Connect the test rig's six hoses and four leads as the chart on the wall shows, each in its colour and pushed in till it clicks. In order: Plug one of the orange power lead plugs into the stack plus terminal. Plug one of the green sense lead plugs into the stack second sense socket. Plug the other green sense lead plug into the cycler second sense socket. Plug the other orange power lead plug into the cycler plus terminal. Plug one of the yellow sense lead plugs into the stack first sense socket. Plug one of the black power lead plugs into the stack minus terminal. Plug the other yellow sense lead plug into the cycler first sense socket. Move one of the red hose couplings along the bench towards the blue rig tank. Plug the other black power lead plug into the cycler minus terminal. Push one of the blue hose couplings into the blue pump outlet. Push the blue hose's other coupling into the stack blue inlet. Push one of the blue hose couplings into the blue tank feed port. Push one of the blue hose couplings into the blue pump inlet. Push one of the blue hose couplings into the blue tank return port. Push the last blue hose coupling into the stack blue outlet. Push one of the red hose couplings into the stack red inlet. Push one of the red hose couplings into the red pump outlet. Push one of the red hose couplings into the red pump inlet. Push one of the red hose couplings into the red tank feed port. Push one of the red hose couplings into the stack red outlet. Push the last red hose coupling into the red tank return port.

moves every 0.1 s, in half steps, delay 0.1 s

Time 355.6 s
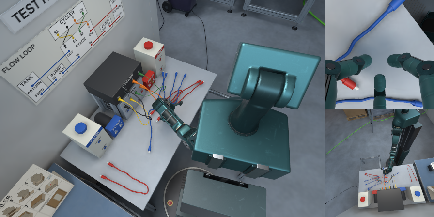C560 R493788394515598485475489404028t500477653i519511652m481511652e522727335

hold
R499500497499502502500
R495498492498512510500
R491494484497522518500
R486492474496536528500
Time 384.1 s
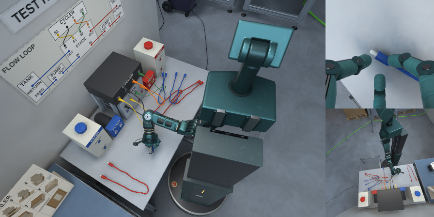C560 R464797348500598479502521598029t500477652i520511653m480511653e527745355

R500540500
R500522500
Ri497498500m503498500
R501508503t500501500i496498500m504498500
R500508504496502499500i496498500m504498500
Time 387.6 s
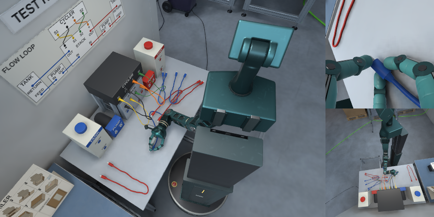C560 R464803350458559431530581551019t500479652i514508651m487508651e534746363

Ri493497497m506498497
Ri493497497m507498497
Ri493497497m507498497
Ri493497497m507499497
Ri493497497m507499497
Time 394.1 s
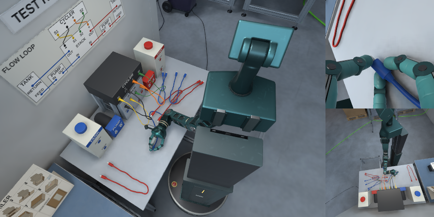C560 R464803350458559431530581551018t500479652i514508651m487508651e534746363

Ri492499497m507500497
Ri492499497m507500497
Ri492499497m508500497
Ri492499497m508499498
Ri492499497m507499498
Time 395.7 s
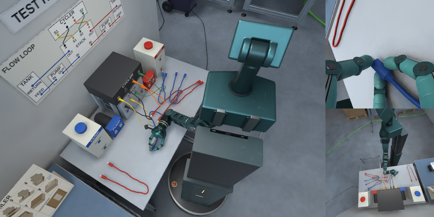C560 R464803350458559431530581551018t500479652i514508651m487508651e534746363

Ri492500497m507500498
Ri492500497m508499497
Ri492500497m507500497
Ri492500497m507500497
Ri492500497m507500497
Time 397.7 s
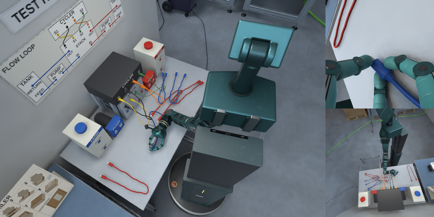C560 R464803350457557430530582549019t500478652i514508651m486508651e533746364

R501506498495498502500i499501500m501501500
R501506498495498502500i499501500m501501500
Ri499501500m501501500
R501504498498500499500
hold
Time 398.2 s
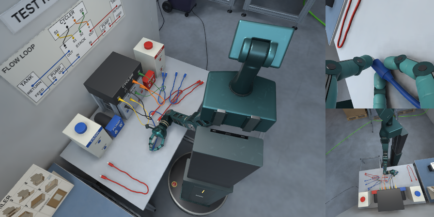C560 R464803351456553428527585546019t500479652i514508651m486508651e531744367

hold
hold
hold
hold
hold
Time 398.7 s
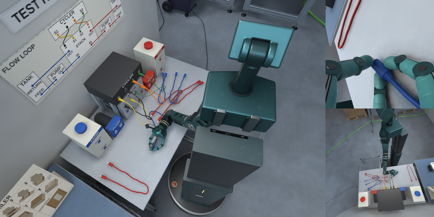C560 R464803351456553428528585545019t500479652i514508651m486508651e531745367

hold
hold
hold
hold
hold
hold
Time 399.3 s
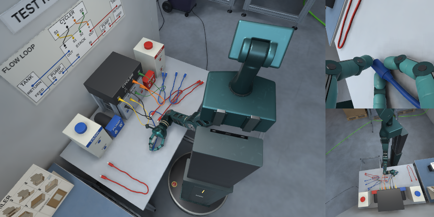C560 R464803351456553428528585545019t500479652i514508651m486508651e531745367

hold
R489496477497502501500t500502499i498499499m503498499
R474486456495508502500t500508497i490494495m511494495
R460474436493512506500t500515493i480489488m519489488
R452462429493516506500t500517491i476486483m524486484
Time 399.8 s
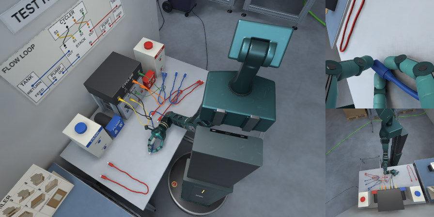C560 R461802347453551428528586543017t500481651i514508652m486508651e532746363

R447456425497516503500m524486483
R444450428500516500500t500511494i477487484m525486483
R441444435506514496500
R441438442509514493500i477488484
R445428452508514495500i477488484m525486482
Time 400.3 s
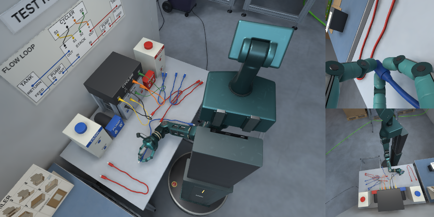C560 R447791329444551434533586538012t500486649i512507651m487508651e540749351

R454414462506516496500i477488484m525486482
R467404475502520501500i477488484m525486482
R477400487498522506500i477489484m526487482
R484398496495522509500t500510495i476489484m526487482
R489398500492522510500i476489484m526487482
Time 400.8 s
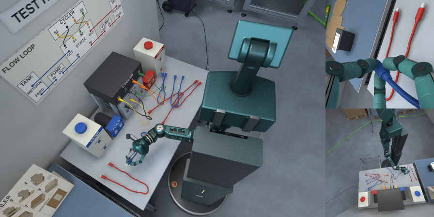C560 R435769320436555446541584536012t500486649i512507650m487508651e545750347

R492398504491522512500i476489484m526487482
R494400504493520512500i476489484m526487482
R495398509493518512500i476490484m526487482
R497398509493514514500i476490484m526487482
R496398511494510517500i476490484m527487481
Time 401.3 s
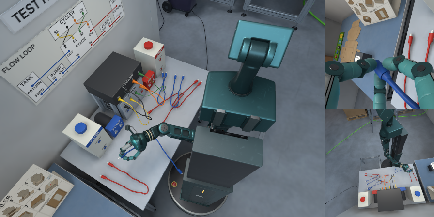C560 R433742322422545456539589522012t500486649i512507650m487508651e548750346

R497400514494508517500i476490484m527487481
R498400516493506519500i476491484m527487481
R497402518493502519500i476491484m527488481
R499402519491500518500i475491484m527488481
R499402519490500520500i475491484m527488481
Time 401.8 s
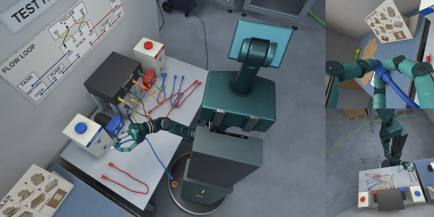C560 R432715326414529459525596514012t500486649i512507650m487508651e542749347

R500404517489500519500i475491485m527488481
R500408517489500517500t500509496i475492485m528488481
R501424513491500512500i475492484m528488480
R500448511495500509500i475492484m528488480
R500472506i475492484m528488480
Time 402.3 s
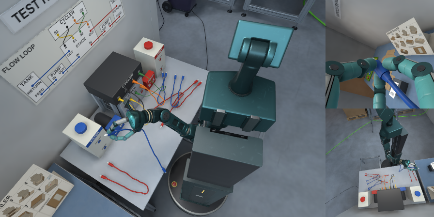C560 R432690330411512457511599506012t500486649i512507650m487508651e532747349

Ri475492484m528488480
Ri475492484m528488480
Ri475492484m528488480
Ri475492484m528488480
Rt500508496i474492484m528488480
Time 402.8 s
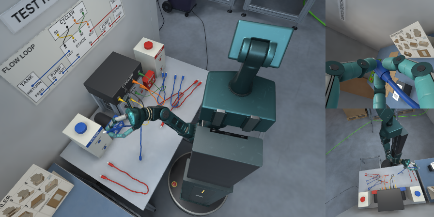C560 R432687331410509457508600504012t500486649i512507650m487508651e530747350

Ri474492484m528488480
Ri474493484m528488480
Ri474493484m528488480
Ri474493484m529488480
Ri474493484m529488480
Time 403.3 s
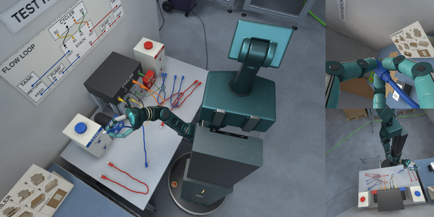C560 R432687331410509457508600504012t500486649i512507650m487508651e530747350

Ri474493484m529488480
Rt499507497i474493484m529488480
Ri474493484m529488479
Ri474493484m529488479
Ri474493484m529488479
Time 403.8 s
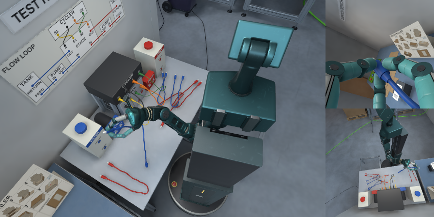C560 R432687331410509457508600504012t500486649i512507650m487508651e530747350

Ri474493484m529488480
Ri474493484m529488479
Ri474493484m529488479
Ri474494484m529488479
Rt499506497i474494484m529489479
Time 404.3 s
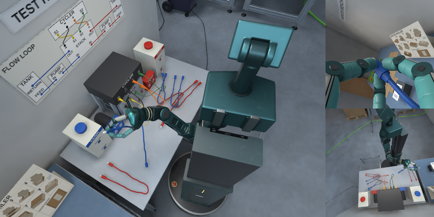C560 R432687331410509457508600504012t500486649i512507650m487508651e530747350

Ri473494484m529489479
Rt499506497i473494483m529489479
Ri473494484m529489480
Rt499506498i473494484m528489480
Rt499506498i473494484m528489480
Rt499506498i473494484m529489480
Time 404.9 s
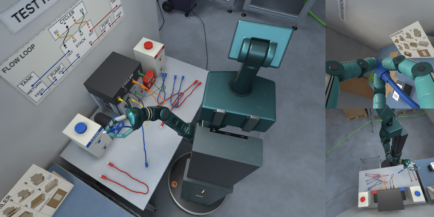C560 R432687331410509457508600504012t500485649i512507650m487508651e530747350

Ri473494483m529489479
Ri473494484m529489480
Ri473494484m529489480
Ri473495484m529489480
Ri473495483m529489479
Rt499505498i473495484m529489480
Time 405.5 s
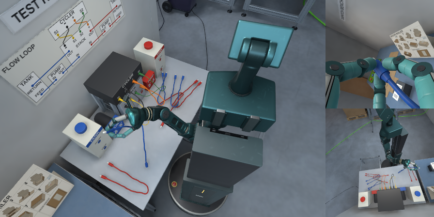C560 R432687331410509457508600504012t500485650i512507650m487508651e530747350

Rt499505498i473495484m529489479
Rt499505498i473495484m529489479
Rt499505498i473495484m529489479
Rt499505498i473495484m529489479
Rt499505498i473495484m529489479
Rt499505498i473495484m529489479
Rt499505498i473495484m529489479
Rt499505498i473496484m529489479
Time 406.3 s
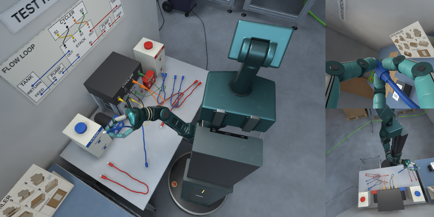C560 R432687331410509457508600504012t500485650i512507650m487508651e530747350

Rt499504498i473496484m529489479
Rt499504498i473496484m529489479
Rt499504498i473496484m529489479
Rt499504498i473496484m529489479
Rt499504498i473496484m530489478
Rt499504498i473496484m530490478
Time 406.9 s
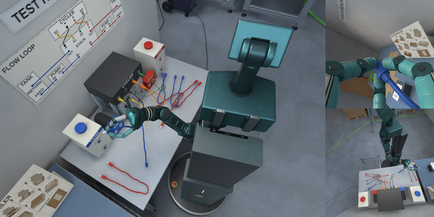C560 R432687331410509457508600504013t500485650i512507650m487507651e530747350

Ri473496484m530490478
Rt499504499i473495484m530490479
Rt499504499i473495484m530490479
Rt499504499i473495484m530490479
Rt499504498i473495484m530490478
Rt499504498i473495484m530490478
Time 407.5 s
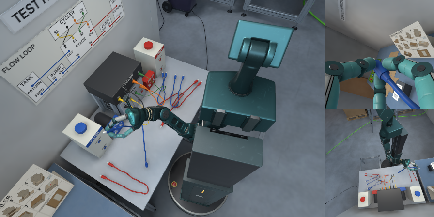C560 R432687331410509457508600504013t500485650i512507650m487507651e530747350

Rt499504498i473495484m530490478
Rt499504499i473495484m530490478
Rt499504499i473495484m530490478
Rt499504499i473495484m530490478
Rt499504498i473495484m530490478
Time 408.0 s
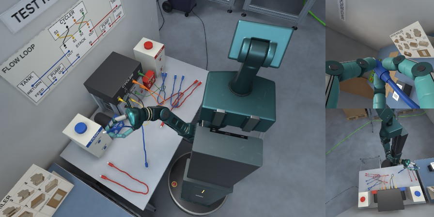C560 R432687331410509457508600504013t500485650i512507650m487507650e530747350

Rt499504498i473495484m530490478
Rt499504498i473495484m530490478
Rt499504498i473495484m530490478
Rt499504499i473495485m530490479
Rt499504499i473495484m530490478
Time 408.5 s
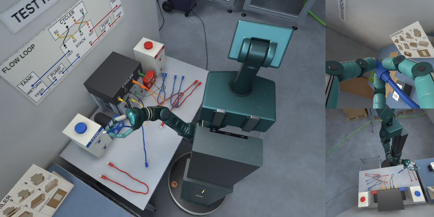C560 R432687331410509457508600504013t500485650i512507650m487507650e530747350

Rt499504499i473495484m530490478
Rt499504498i473495484m530490478
Rt499504498i473495484m530490478
Rt499504498i473495484m530490478
Rt499504498i473495484m530490478
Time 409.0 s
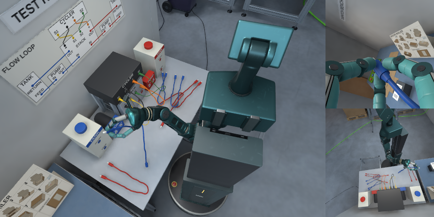C560 R432687331410509457508600504013t500485650i512507650m487507650e530747350

Rt499504499i473495485m530490479
Rt499504499i473495485m530490479
Rt499504499i473495485m530490479
Rt499504498i473495484m530490478
Rt499504498i473495484m530490478
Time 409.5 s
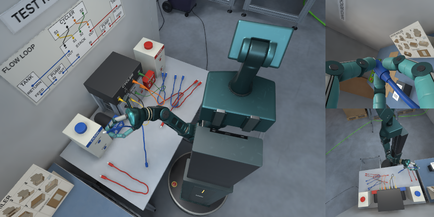C560 R432687331410509457508600504013t500484650i512507650m487507650e530747350

Rt499504498i473495484m530490478
Rt499504498i473495484m530490478
Rt499504498i473495484m530490478
Rt499504499i473495484m530490478
Rt499504499i473495484m530490478
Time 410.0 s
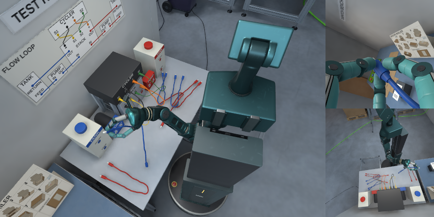C560 R432687331410509457508600504013t500484650i512507650m487507650e530747350

Rt499504499i473495484m530490478
Rt499504498i473495484m530490478
Rt499504498i473495484m530490478
Rt499504498i473495484m530490478
Rt499504499i473495485m530490479
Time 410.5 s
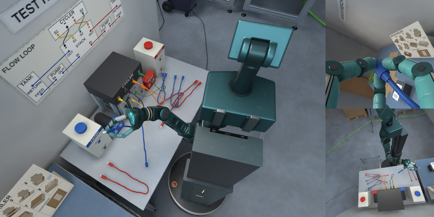C560 R432687331410509457508600504013t500484650i512507650m487507650e530747350

Rt499504499i473495484m530490479
Rt499504499i473495484m530490479
Rt499504498i473495484m530490478
Rt499504498i473495484m530490478
Rt499504498i473495484m530490478
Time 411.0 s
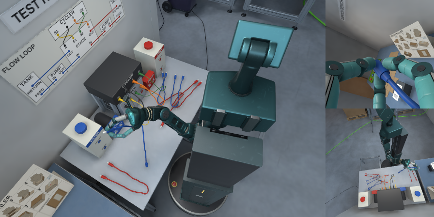C560 R432687331410509457508600504013t500484650i512507650m487507650e530747350

Rt499504498i473495484m530490478
Rt499504499i473495485m530490479
Rt499504499i473495484m530490479
Rt499504499i473495484m530490479
Rt499505498i473495484m530491478
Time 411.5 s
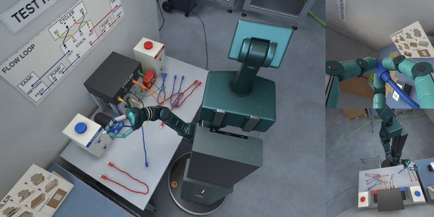C560 R432687331410509457508600504013t500484650i512507650m487507650e530747350

Rt499505498i473495484m530491479
Rt499505498i473495484m530491479
Rt499505498i473495484m530491479
Rt499505498i473495484m530491479
Rt499505498i473495484m530491479
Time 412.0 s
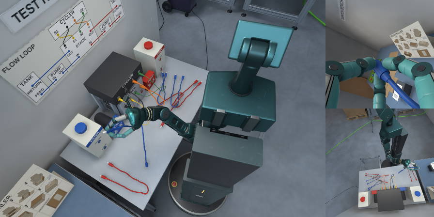C560 R432687331410509457508600504013t500484650i512507650m487507650e530747350

Rt499505498i473495484m530491479
Rt499505498i473495484m530491479
Rt499505498i473495484m530491479
Rt499505498i473495484m530491479
Rt499505498i473495484m530491479
Rt499505498i473495484m530491479
Rt499505498i473495484m530491479
Rt499505498i473495484m530491479
Rt499505498i473495484m530491479
Rt499505498i473495484m530491479
